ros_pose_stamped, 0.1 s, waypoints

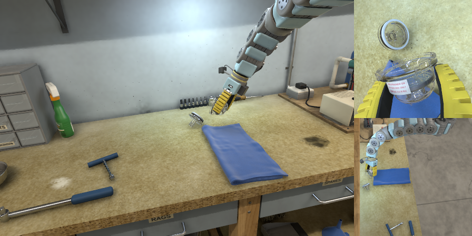R 804 -33 77, 33 32 -89, 33 -92 -21, 63. Base. Camera 228 558 444, 75 -50 -43, -58 -81 -8
pose: {position: {x: 0.8039, y: -0.0331, z: 0.0774}, orientation: {x: -0.962, y: -0.144, z: -0.190, w: 0.136}}
gripper: {position: 0.0628}
base: {forward: 0.0000, left: 0.0000, turn_left: 0.000}

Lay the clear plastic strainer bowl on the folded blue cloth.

pose: {position: {x: 0.8051, y: -0.0330, z: 0.0778}, orientation: {x: -0.962, y: -0.146, z: -0.191, w: 0.133}}
gripper: {position: 0.0537}
base: {forward: -0.0003, left: -0.0006, turn_left: 0.000}
